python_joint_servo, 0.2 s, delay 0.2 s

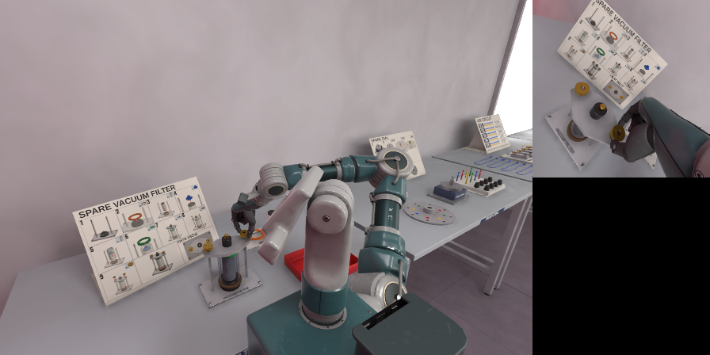R joints 141 44 -114 121 97 -62 56, 461 -50 188, 0 1 -100, 94 34 0, 15, tips 15 26 125, 15 69 125, 6 44 74, -10 40 66, -21 39 59. Torso joints 563. Base. Camera -204 253 657, 80 -47 -37, -51 -86 -2
arm.servo_j([2.457, 0.766, -1.986, 2.105, 1.695, -1.077, 0.982])
arm.gripper.move(0.015)
arm.move_thumb(0.015, 0.026, 0.125)
arm.move_index(0.015, 0.069, 0.125)
arm.move_middle(0.006, 0.044, 0.074)
arm.move_ring(-0.010, 0.040, 0.066)
arm.move_little(-0.021, 0.039, 0.059)
torso.move(0.563)
base.move(0.000, 0.000, 0.000)

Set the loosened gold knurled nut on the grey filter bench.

arm.servo_j([2.459, 0.765, -1.982, 2.101, 1.702, -1.081, 0.979])
arm.gripper.move(0.000)
arm.move_thumb(0.016, 0.044, 0.119)
arm.move_index(0.017, 0.053, 0.121)
arm.move_middle(0.006, 0.044, 0.071)
arm.move_ring(-0.010, 0.040, 0.063)
arm.move_little(-0.020, 0.039, 0.056)
